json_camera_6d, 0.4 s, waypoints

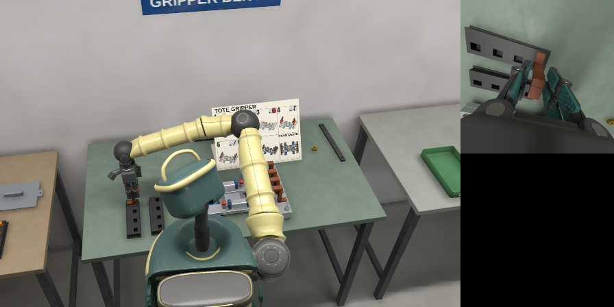R -415 160 1970, -1 73 69, -18 -68 71, 32. Base. Camera 1568, 2 -73 -68
{"arm": {"position": [-0.415, 0.160, 1.970], "rotation": [-0.983, 0.120, -0.138, -0.183, -0.677, 0.713], "gripper": 0.032}, "base": [0.000, 0.000, 0.000]}

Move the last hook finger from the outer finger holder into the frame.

{"arm": {"position": [-0.416, 0.163, 1.974], "rotation": [-0.981, 0.126, -0.145, -0.192, -0.676, 0.711], "gripper": 0.010}, "base": [0.000, 0.000, 0.000]}
